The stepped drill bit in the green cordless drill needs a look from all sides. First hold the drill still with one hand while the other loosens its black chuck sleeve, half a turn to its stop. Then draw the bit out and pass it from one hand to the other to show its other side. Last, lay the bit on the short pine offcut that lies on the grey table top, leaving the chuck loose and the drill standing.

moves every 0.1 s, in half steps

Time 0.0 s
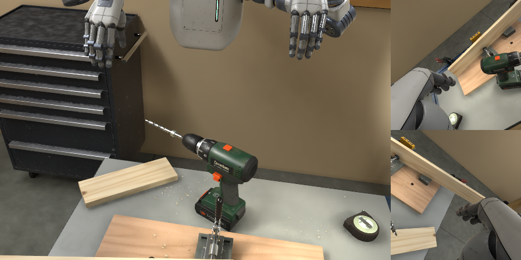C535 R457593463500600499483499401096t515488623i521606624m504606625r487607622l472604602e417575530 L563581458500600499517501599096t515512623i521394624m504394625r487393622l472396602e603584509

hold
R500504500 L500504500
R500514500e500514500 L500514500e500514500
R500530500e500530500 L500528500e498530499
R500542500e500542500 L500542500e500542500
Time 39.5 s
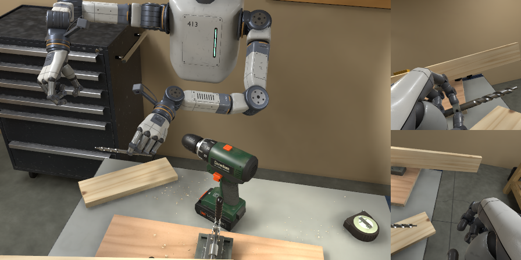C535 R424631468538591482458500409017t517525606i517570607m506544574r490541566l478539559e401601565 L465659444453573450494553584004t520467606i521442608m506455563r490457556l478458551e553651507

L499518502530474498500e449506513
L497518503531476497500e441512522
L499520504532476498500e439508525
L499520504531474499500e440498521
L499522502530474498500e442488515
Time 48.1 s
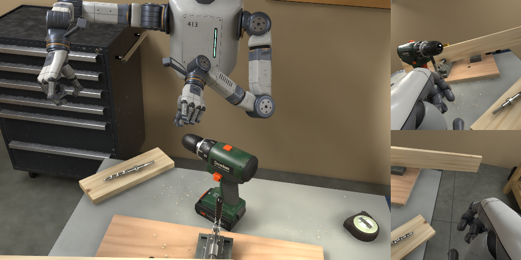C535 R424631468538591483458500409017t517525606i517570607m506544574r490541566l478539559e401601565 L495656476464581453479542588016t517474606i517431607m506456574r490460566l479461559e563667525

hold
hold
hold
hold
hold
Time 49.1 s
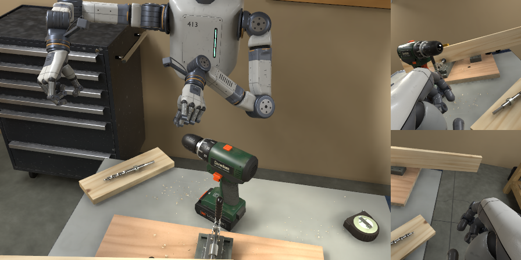C535 R424631468538591483458500409017t517525606i517570607m506544574r490541566l478539559e401601565 L495656476464581453479542588016t517474606i517431607m506456574r490460566l479461559e563667525

hold
hold
hold
hold
hold
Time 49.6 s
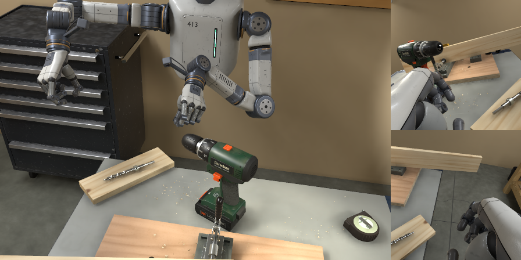C535 R424631468538591483458500409017t517525606i517570607m506544574r490541566l478539559e401601565 L495656476464581453479542588016t517474606i517431607m506456574r490460566l479461559e563667525

hold
hold
hold
hold
hold
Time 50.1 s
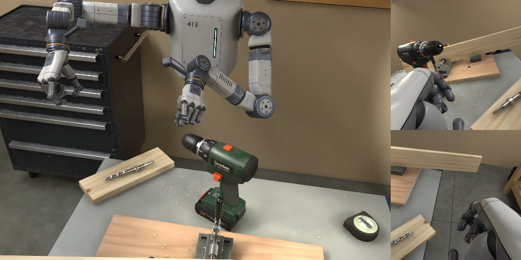C535 R424631468538591483458500409017t517525606i517570607m506544574r490541566l478539559e401601565 L495656476464581453479542588016t517474606i517431607m506456574r490460566l479461559e563667525

hold
hold
hold
hold
hold
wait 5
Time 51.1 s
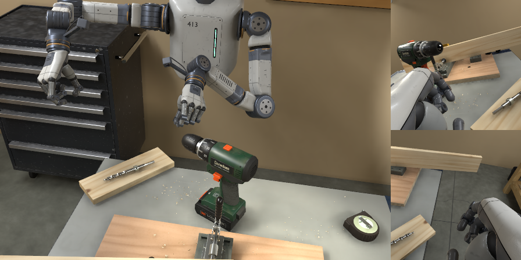C535 R424631468538591483458500409017t517525606i517570607m506544574r490541566l478539559e401601565 L495656476464581453479542588016t517474606i517431607m506456574r490460566l479461559e563667525

hold
hold
hold
hold
hold
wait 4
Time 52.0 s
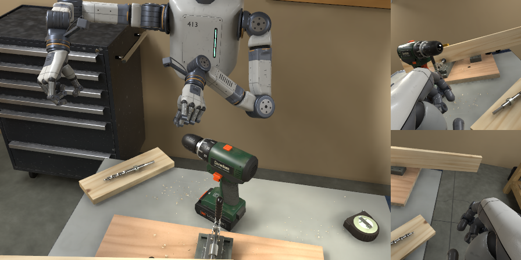C535 R424631468538591483458500409017t517525606i517570607m506544574r490541566l478539559e401601565 L495656476464581453479542588016t517474606i517431607m506456574r490460566l479461559e563667525

hold
hold
hold
hold
hold
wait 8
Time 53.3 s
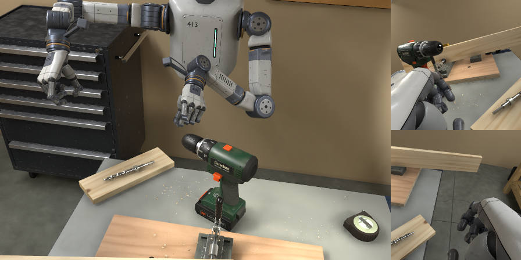C535 R424631468538591483458500409017t517525606i517570607m506544574r490541566l478539559e401601565 L495656476464581453479542588016t517474606i517431607m506456574r490460566l479461559e563667525

hold
hold
hold
hold
hold
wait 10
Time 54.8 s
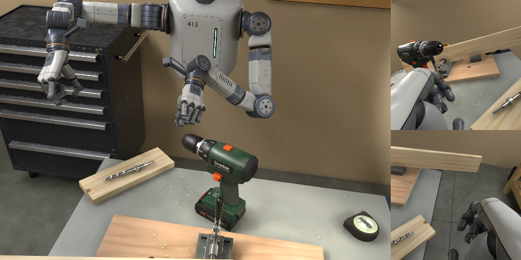C535 R424631468538591483458500409017t517525606i517570607m506544574r490541566l478539559e401601565 L495656476464581453479542588016t517474606i517431607m506456574r490460566l479461559e563667525

hold
hold
hold
hold
hold
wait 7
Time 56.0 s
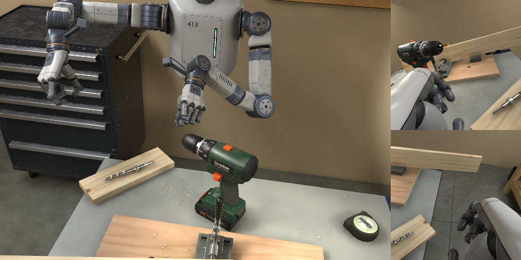C535 R424631468538591483458500409017t517525606i517570607m506544574r490541566l478539559e401601565 L495656476464581453479542588016t517474606i517431607m506456574r490460566l479461559e563667525

hold
hold
hold
hold
hold
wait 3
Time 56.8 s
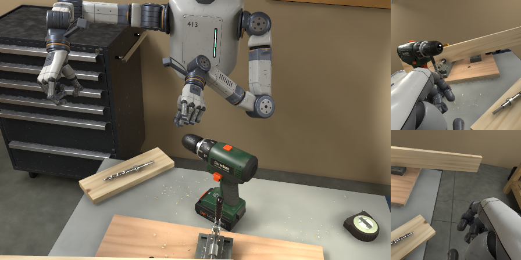C535 R424631468538591483458500409017t517525606i517570607m506544574r490541566l478539559e401601565 L495656476464581453479542588016t517474606i517431607m506456574r490460566l479461559e563667525

hold
hold
hold
hold
hold
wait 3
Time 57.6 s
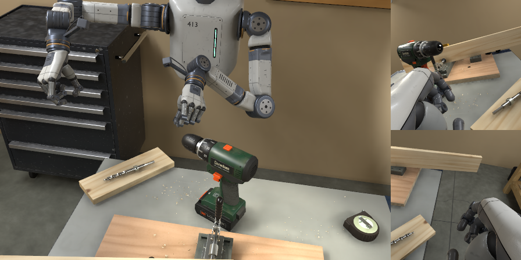C535 R424631468538591483458500409017t517525606i517570607m506544574r490541566l478539559e401601565 L495656476464581453479542588016t517474606i517431607m506456574r490460566l479461559e563667525

hold
hold
hold
hold
hold
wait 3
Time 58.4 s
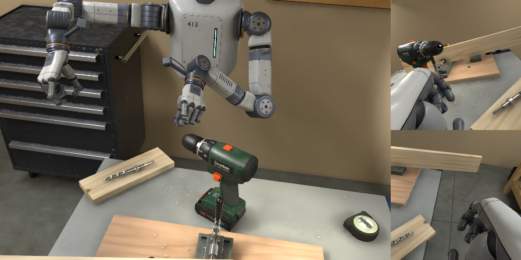C535 R424631468538591483458500409017t517525606i517570607m506544574r490541566l478539559e401601565 L495656476464581453479542588016t517474606i517431607m506456574r490460566l479461559e563667525

hold
hold
hold
hold
hold
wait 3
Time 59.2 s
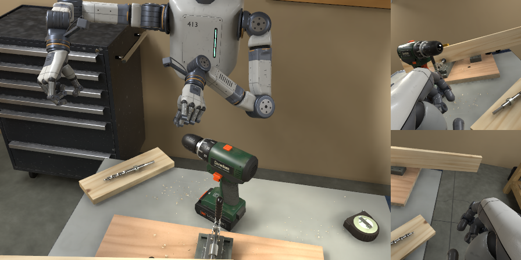C535 R424631468538591483458500409017t517525606i517570607m506544574r490541566l478539559e401601565 L495656476464581453479542588016t517474606i517431607m506456574r490460566l479461559e563667525

hold
hold
